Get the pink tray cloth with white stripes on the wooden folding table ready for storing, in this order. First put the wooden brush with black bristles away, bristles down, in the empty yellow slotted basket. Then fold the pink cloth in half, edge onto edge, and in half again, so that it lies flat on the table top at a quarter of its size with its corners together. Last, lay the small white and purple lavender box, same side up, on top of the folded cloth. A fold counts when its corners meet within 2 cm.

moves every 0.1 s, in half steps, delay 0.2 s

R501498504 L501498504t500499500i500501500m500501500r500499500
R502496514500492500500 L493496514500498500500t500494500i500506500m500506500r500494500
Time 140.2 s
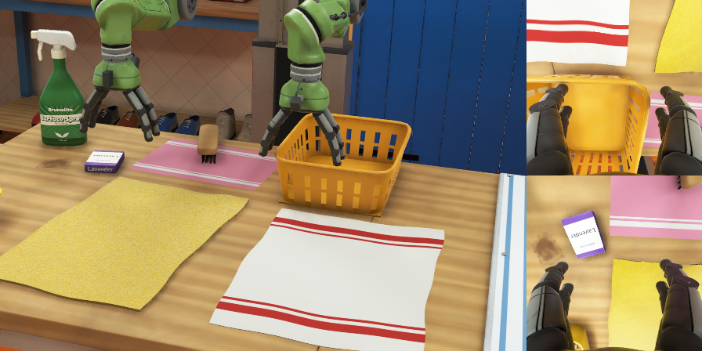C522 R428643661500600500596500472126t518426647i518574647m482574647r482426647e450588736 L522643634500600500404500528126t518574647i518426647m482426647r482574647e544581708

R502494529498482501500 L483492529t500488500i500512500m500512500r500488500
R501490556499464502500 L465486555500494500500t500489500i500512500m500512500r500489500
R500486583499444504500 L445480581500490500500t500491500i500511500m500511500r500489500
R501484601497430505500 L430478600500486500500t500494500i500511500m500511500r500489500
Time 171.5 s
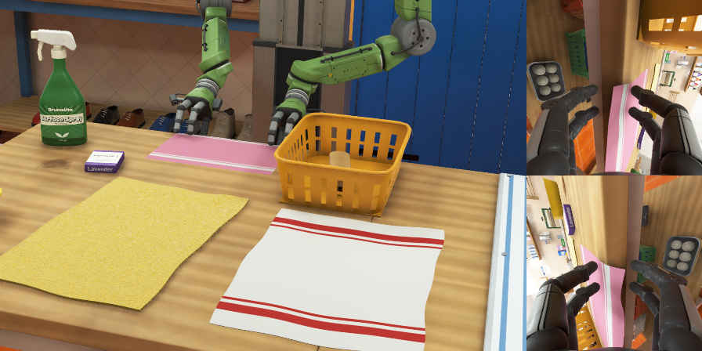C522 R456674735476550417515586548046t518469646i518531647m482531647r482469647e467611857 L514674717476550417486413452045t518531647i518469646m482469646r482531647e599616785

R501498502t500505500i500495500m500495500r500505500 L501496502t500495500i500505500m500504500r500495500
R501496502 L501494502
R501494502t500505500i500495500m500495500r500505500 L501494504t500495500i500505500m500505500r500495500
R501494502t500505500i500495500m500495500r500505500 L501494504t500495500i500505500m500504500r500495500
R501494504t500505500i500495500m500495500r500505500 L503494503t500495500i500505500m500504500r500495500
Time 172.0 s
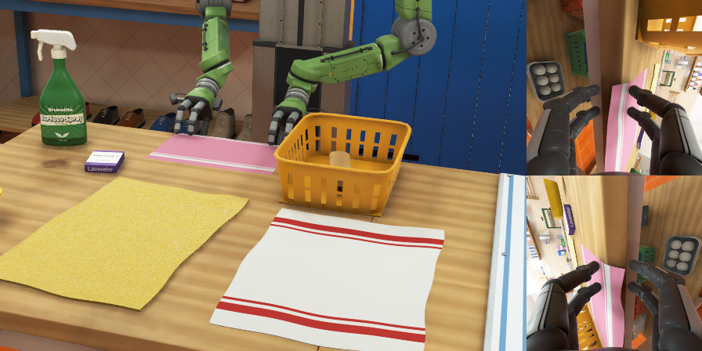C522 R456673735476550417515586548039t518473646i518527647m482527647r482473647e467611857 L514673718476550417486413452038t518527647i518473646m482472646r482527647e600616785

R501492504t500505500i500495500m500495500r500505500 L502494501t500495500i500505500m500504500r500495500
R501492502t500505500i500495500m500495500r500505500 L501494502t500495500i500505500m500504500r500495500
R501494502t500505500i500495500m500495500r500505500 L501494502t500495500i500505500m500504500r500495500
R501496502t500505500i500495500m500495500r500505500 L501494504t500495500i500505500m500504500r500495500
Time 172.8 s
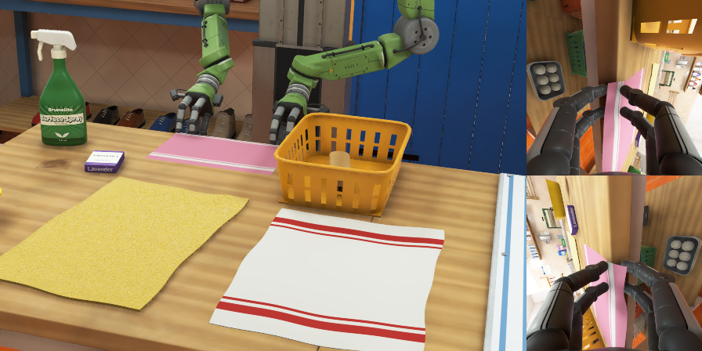C522 R456671736476550417515586548015t518485646i518516647m482516647r482484647e465609859 L514671719476550417486413452014t518514647i518484646m482481646r482516647e601615784

R501494502t500505500i500495500m500495500r500505500 Lt500495500i500505500m500504500r500495500
R500494500t501505500i500495500m500494500r500505500 L501494502t500495500i500505500m500504500r500495500
R499488498502500501500t501505500i500495500m500494500r500505500 L499488498504500499500t500495500i500505500m500504500r500495500
R497478497508500500500t500505500i500494500m500494500r500505500 L499478496508500498500t500495500i500505500m500504500r500495500
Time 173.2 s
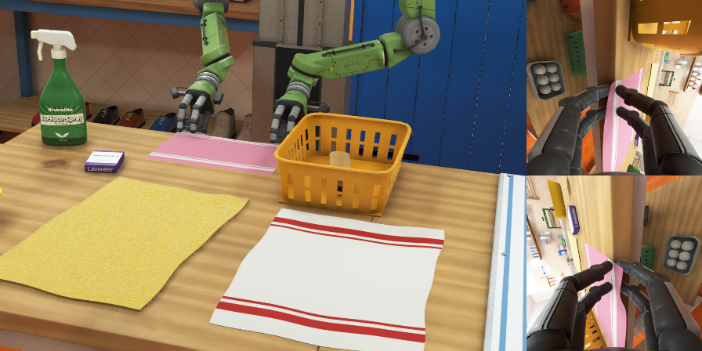C522 R457670737476550417515586548003t518492646i518510647m482510647r482490647e464609859 L515670720476550417486413452002t518508647i518490647m482486646r482510647e602615784

R496460493514502496500t500506499i500493499m500494499r500506499 L498460492514500496500t500494499i500507499m500504500r500495500
R495446489519502493500t500506499i500492499m500498499r500507499 L497446488519500495500t500494499i500508499m500504500r500494500
R496442485525500493500t500507497i500490496m500491496r500509496 L496442485525500491500t500497498i500503498m500505500e477500531
R497444482529498492500t500516492i500477488m500478489r500521489e534516466 L495444483526498489500i500503498m500506499
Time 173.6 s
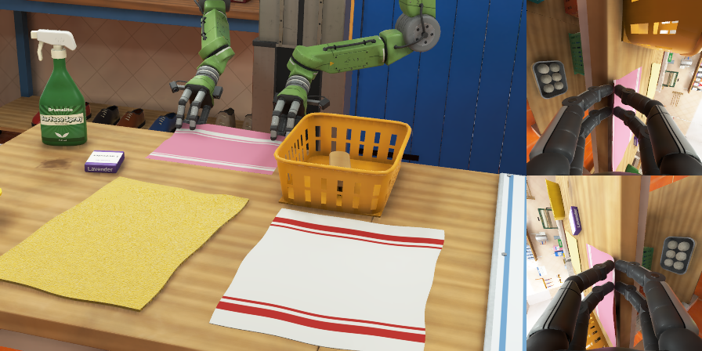C522 R456665736475554420516584552000t518494648i518509648m482507648r482492648e466608860 L514665719476554419484416448000t518506648i518490648m482489647r482505647e602613786

R496448478531498492500t500524486i500466479m500466480r500531481 L492448479527498486500t500495498i500506498m500503499r500496498
R495454474530498490500t500526484i500463475m500465477r500534477 L491452475529500486500t500487495i500518493m500515493r500484492
R490462470531500492500 L490460470531500485500t500479489i500530484m500527485r500473483
R488470464533500491500i500464476r500533478 L488468464531498483500t500473484i500537476m500535478r500465476
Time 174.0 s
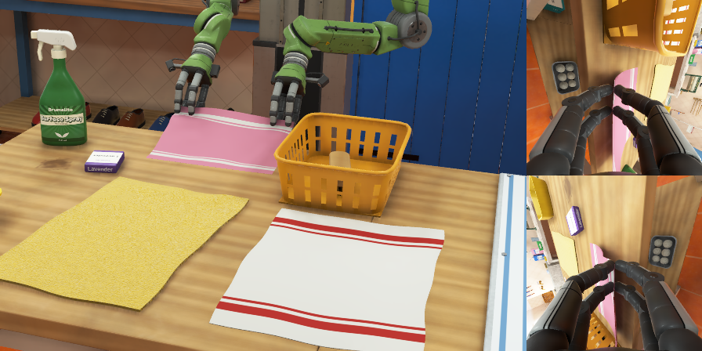C522 R456654734479570431520572567000t519496647i518509649m482505647r482494647e473610853 L514654716482569430479428434000t518506648i518490648m482489648r482505648e595613791

R485478454533500491500t500521487 L484478457530498481500
R484486448533500491500m500467478 L482486449530496481500i500536477
R483490445533500491500 L482490441530496481500
R482490443533500491500 L483490445529498484500
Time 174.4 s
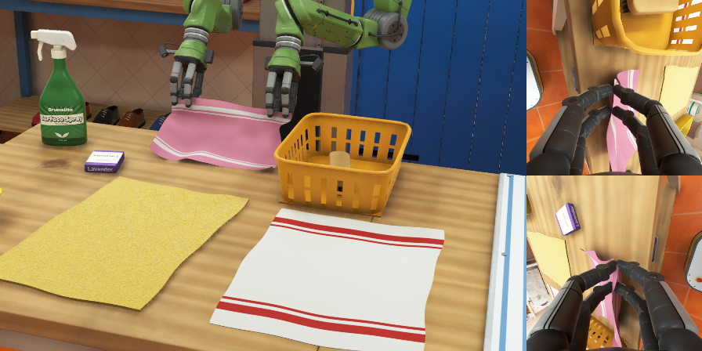C522 R454648727485584447524555580000t519498646i518508648m482504647r482494648e474616833 L512648710491584446473446421000t518503647i518489648m482488648r482504648e578614787

R485494444533500491500 L485496446529498486500
R483502446533500491500t499523486i500465478 L483500446529496486500
R483508446531500492500 L484506448530496488500t500477486
R484510450529500492500 L484510450526496491500i500535478
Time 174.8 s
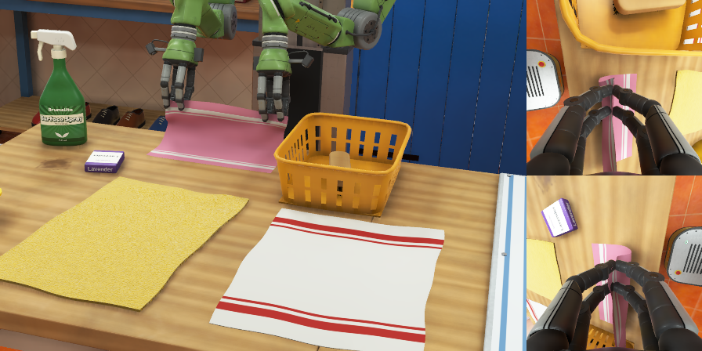C522 R451646716491594467527534590000t519497647i518507647m482504647r482494648e470616807 L508646699502594465469467411000t518502647i518493647m482488648r482504647e560610773

R488510464523500494500 L490510461521498494500
R494506477514500496500 L496508478515498496500
R498502492506500498500e495496483 L500502494e489482482
L502498501
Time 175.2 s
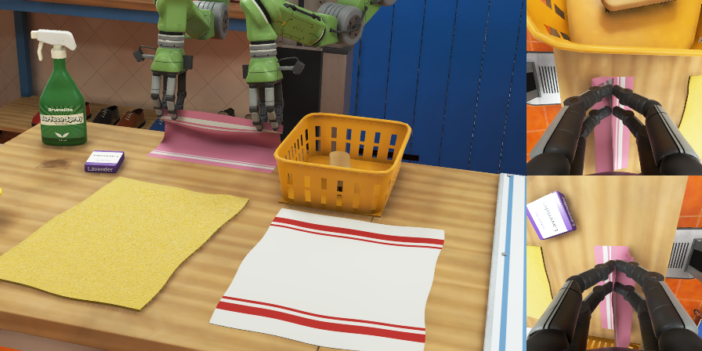C522 R448648707496599487528513595000t519497647i518507648m482504647r482493648e466610786 L505649689510598483470487405000t518502647i518492648m482489648r482504647e548605758

R501498504
hold
hold
Rr500535477
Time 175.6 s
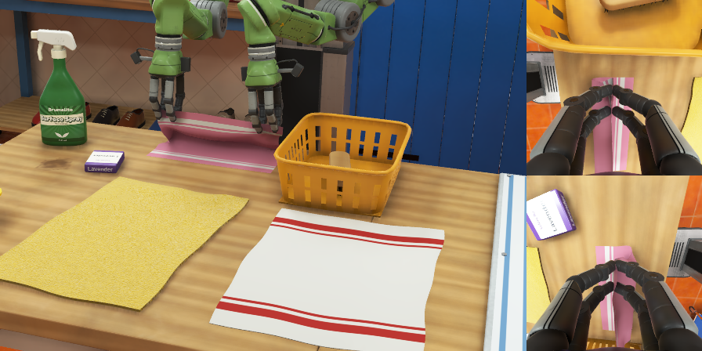C522 R447649706497599490528510595000t518497647i518507648m482504647r482493648e465610784 L505649688510599486471490405000t518502647i518492648m482489648r482504647e547602756

hold
hold
hold
hold
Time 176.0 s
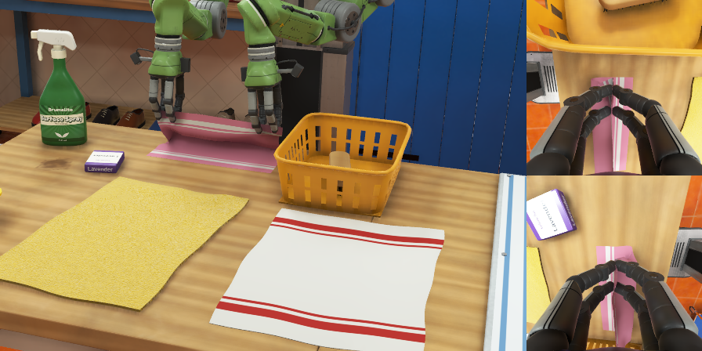C522 R447649705497599490528510595000t518497647i518507648m482504647r482493648e465610784 L505649688510599486471490405000t518502647i518492648m482489648r482504647e547602755

Ri500464477
hold
hold
hold
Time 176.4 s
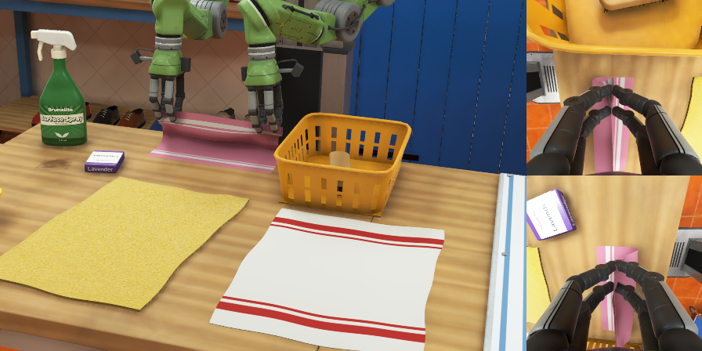C522 R447649706497599490528510595000t518497646i518507648m482504647r482493648e465610784 L505649688510598486471490405000t518502647i518492648m482489648r482504647e547602756

hold
hold
hold
hold
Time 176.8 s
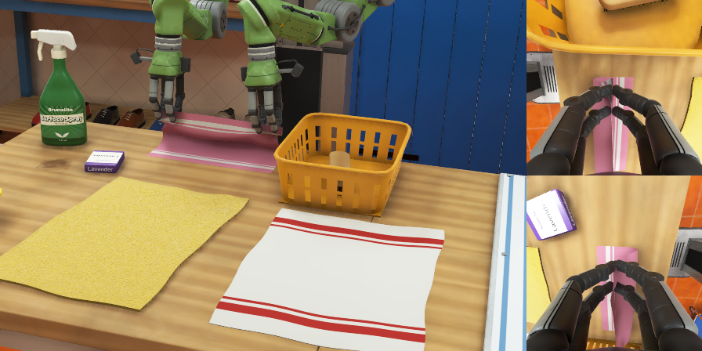C522 R447649705497599490528510595000t518497646i518507648m482503646r482493648e465610784 L505649688510598486471490405000t518502647i518492648m482489648r482504647e547602756

hold
hold
hold
Lm500534480
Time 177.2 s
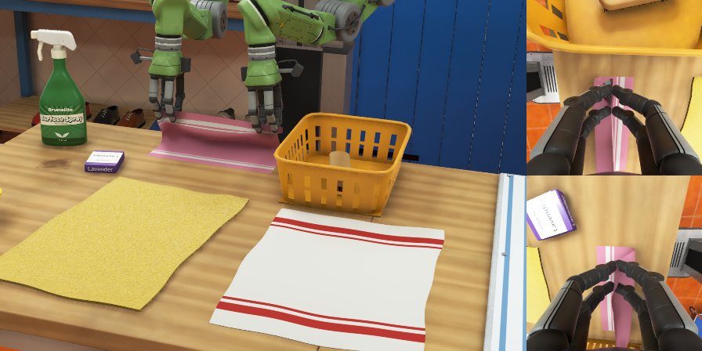C522 R447649705497599490528510595000t518498646i518508648m482504647r482493648e465610784 L505649688510598486471490405000t518502647i518492648m482489648r482504647e547602756

Lm500536479
hold
hold
hold
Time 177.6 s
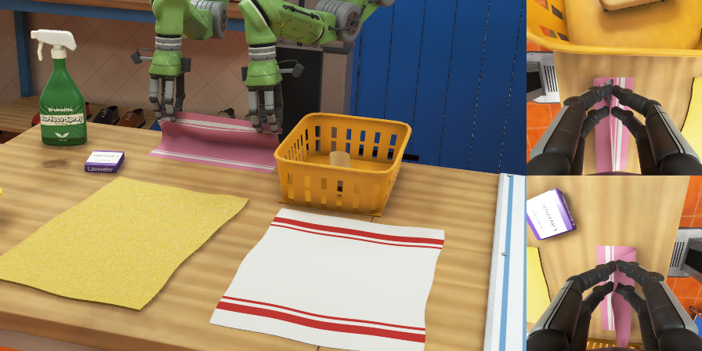C522 R447649705497599490528510595000t518498646i518508648m482504647r482493648e465610784 L505649688510599486471490405000t518502647i518492648m482487648r482503647e547602755

hold
hold
hold
hold
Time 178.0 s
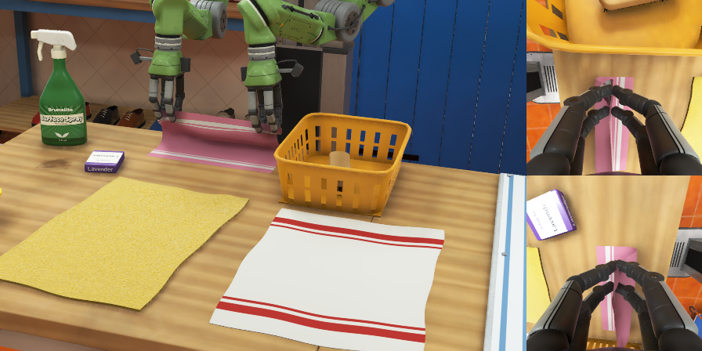C522 R447649705497599490528510595000t518498646i518508648m482504647r482493648e465610784 L505649688510598486471490405000t518502647i518492648m482487648r482503647e547602756

hold
hold
hold
hold
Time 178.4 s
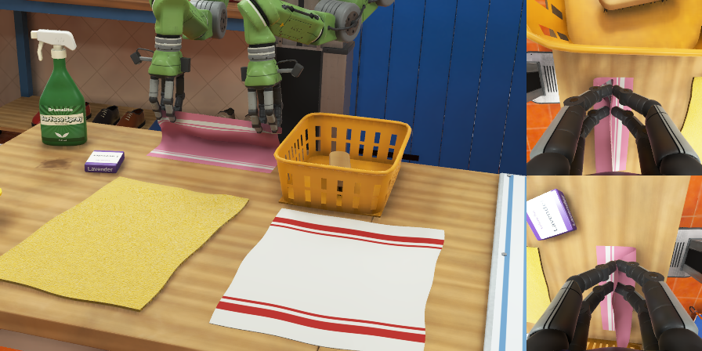C522 R447649705497599490528510595000t518498646i518508648m482504647r482493648e465610784 L505649688510598486471490405000t518502647i518492648m482487647r482503647e547602755

hold
hold
hold
hold
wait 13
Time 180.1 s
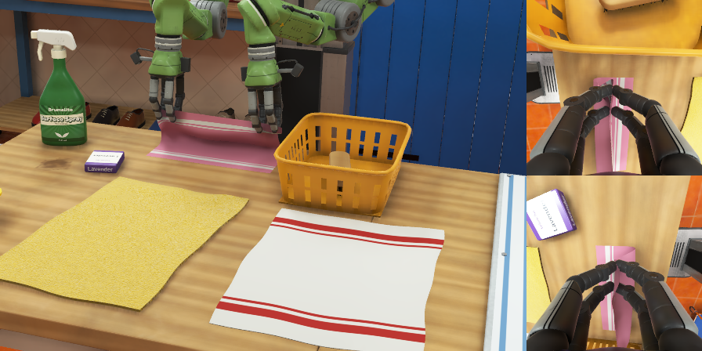C522 R447649705497599490528510595000t518498646i518508648m482504647r482493648e465610784 L505649688510598486471490405000t518502647i518492648m482487647r482503647e547602756

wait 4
R501500502 L501500502
R498508499504502499500 L497508497504500499500
R495516495510502497500 L495516491510500497500
R491530490515502496500 L491530482515500496500
R488540485519502493500 L489540476517500495500
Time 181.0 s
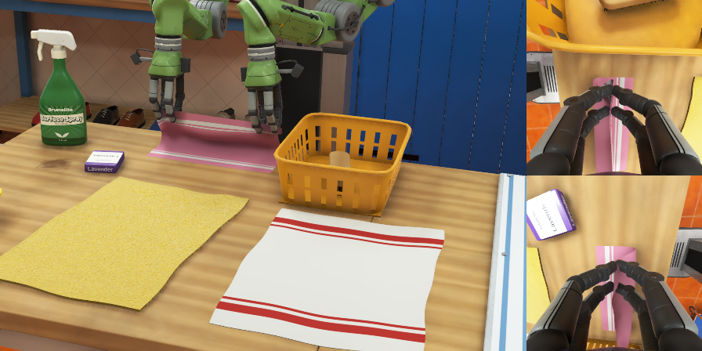C522 R447649705497600491528510595000t518498646i518508649m482504647r482493648e465610783 L505649688511599487471490405000t518502647i518492648m482487647r482503647e546602755

R489542484515500494500 L489544476515498496500
R492540486512500497500 L493540481512498497500
R495534489 L496534486508500498500
R497528490504500499500 L499528490
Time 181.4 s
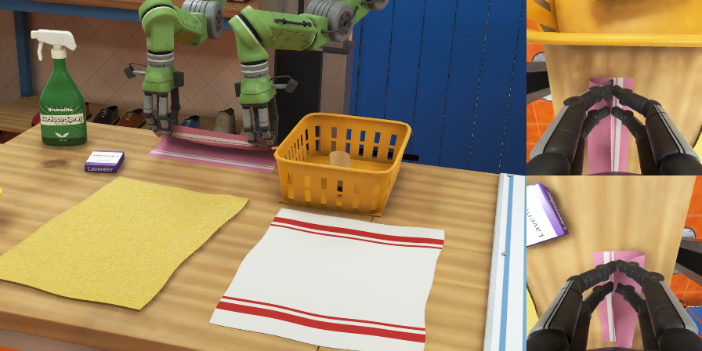C522 R445657703501600503529497596000t518498646i518508649m482504647r482493648e463608775 L503657684514599498471503404000t518502647i518492648m482487647r482503647e541601746

R500520494 L500520494500500500500
R499512496 L499514496500500500500
R499506498
hold
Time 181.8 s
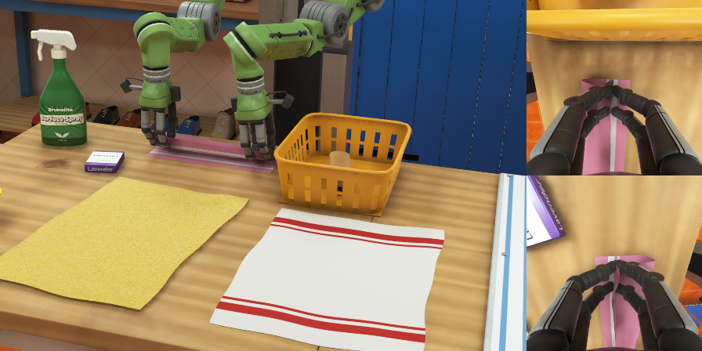C522 R444663700502600507529493595000t518498646i518508649m482504647r482493648e461609771 L502663681515599502471507404000t518502647i518492648m482487647r482503647e538601742

L502498501
hold
hold
hold
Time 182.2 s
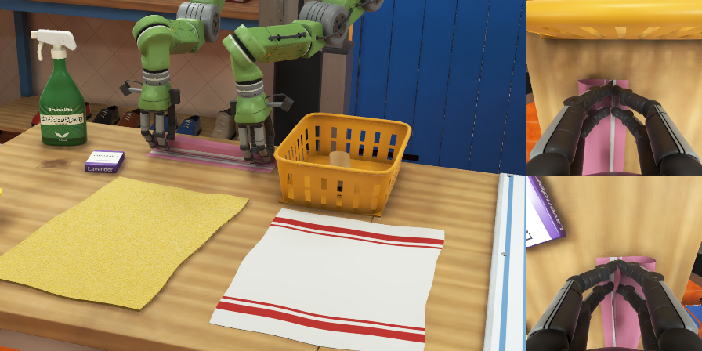C522 R444665700502600506529493595000t518498646i518508649m482504647r482493648e461609770 L502664681516599503471507405000t518502647i518492648m482487647r482503647e538601741

R501498504 L502498501
R501496504
L503498503
hold
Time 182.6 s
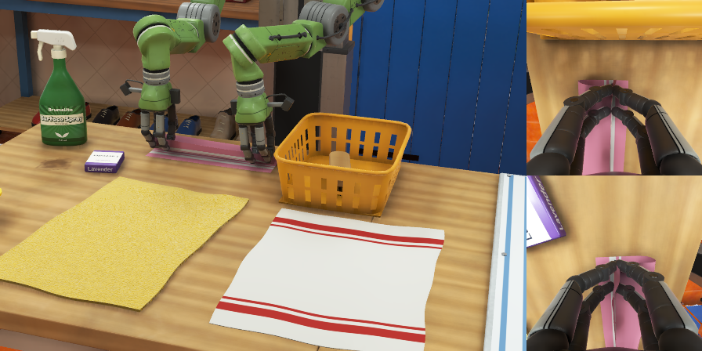C522 R444664700502600506529493595000t518498646i518508649m482504647r482493648e461609771 L502664681515599502471507404000t518502647i518492648m482488647r482503647e538601741

hold
hold
hold
hold
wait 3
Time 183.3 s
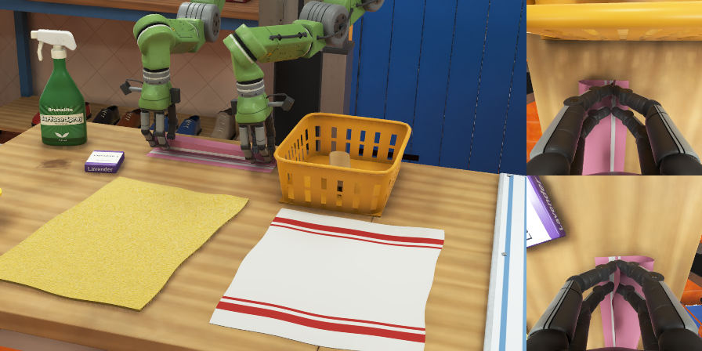C522 R444664700502600506529493595000t518498646i518508649m482504647r482493648e461609771 L502664681516599502471507404000t518502647i518492648m482488647r482503647e538601742

R500496500t501520488i500466478m500470480r500533478 L502494499t501479487i500533479m500534481r500469479
R499490498t501506495i500481488m500485490r500518488 L501490498t501493494i500518489m500520490r500485489
R501482496t501488500i500504496m500508498r500495497 L498482494t500512498i500496497m500499497r500508497
R500474494t501479501i500515498m500520500r500483499 L496474493t500520500i500484499m500488499r500520499
R504458493t500478501i500518499m500522501r500482499 L492456494t500521501i500481501m500485501r500521501
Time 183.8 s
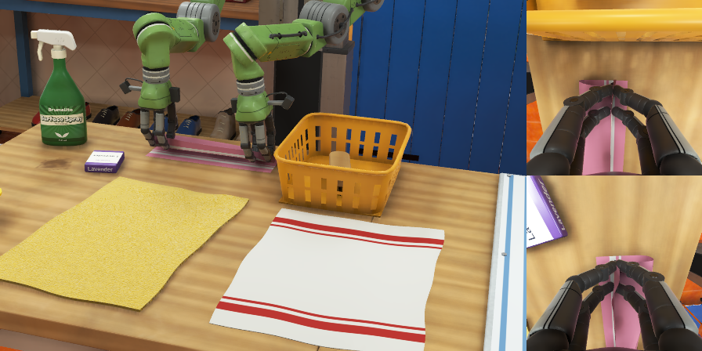C522 R444663700502600506529493595000t518497645i518508648m482504646r482493647e461609770 L502663680515599502471507404000t518504646i518493647m482489647r482505647e538601741

R508444492t500487501i500514501r500486501 L491444498t500513501i500485501r500516502
R509446494t500496500i500505500m500506500r500495500 L492446500t500504500i500494500m500495500r500506500
R507458496t500501500m500500501 L494458502t500499500i500499500m500499500r500501500
R506476500m500499500 L497476503r500499500
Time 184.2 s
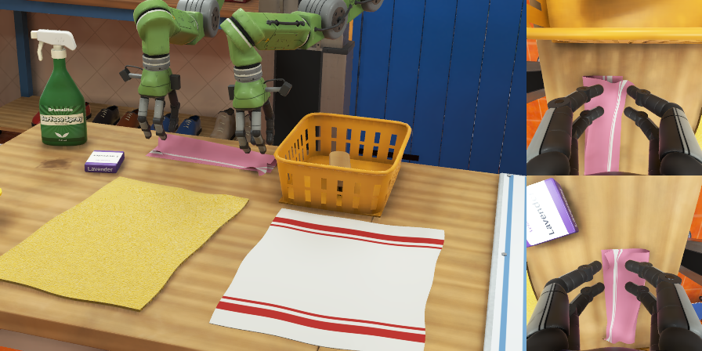C522 R445654697502600506529494595033t518475646i518524646m482525646r482476646e461605768 L500654679515599502471507404033t518525646i518476646m482476647r482524647e537597740

Rm500499500
Ri500500501
hold
L502500499
L504504493495500497500
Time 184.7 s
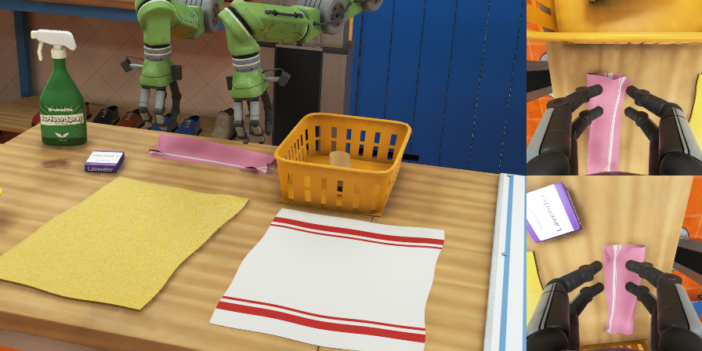C522 R445650697502600506529493595032t518476646i518524646m482524646r482476646e461602767 L499650679516599502471507405032t518524646i518476647m482476646r482524647e536594739

R501498502 L508510483488502493500
L511518470480504487500
L512524461474504482500
L513526457472504481500
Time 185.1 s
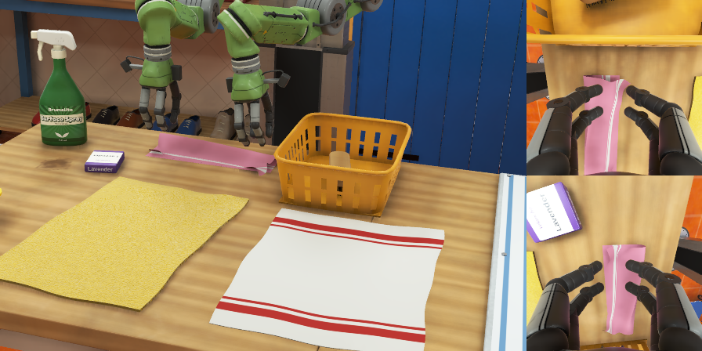C522 R445650697502600506529493595032t518476646i518524647m482524646r482476646e461602767 L500651677518598499471504404032t518524646i518476647m482476646r482524647e536595739

L514528459472504481500
L512530468477504485500
L508532477483504490500
L505528488490502494500
